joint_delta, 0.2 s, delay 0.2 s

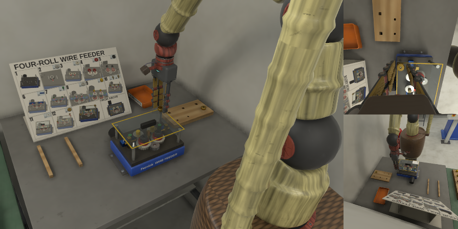R joints -2 16 36 90 0 38 80, 587 23 153, 0 0 -100, -98 -20 0, 35. Torso joints 281. Base. Camera -198 441 726, 71 -42 -57, -46 -88 8

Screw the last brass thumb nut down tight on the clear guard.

R528488482494499534413515 B500500500
